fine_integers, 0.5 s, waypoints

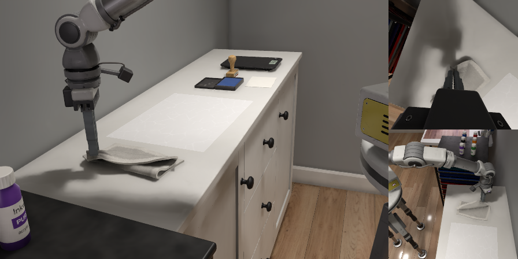R 451 514 851, 0 1 -100, 95 -32 0, 3. Camera -356 617 1207, 86 -35 -38, -40 -92 -4
45107,51370,85100,-25477,-18334,-85,330

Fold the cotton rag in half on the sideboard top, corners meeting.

45512,48924,88857,-28465,-13243,-31,48
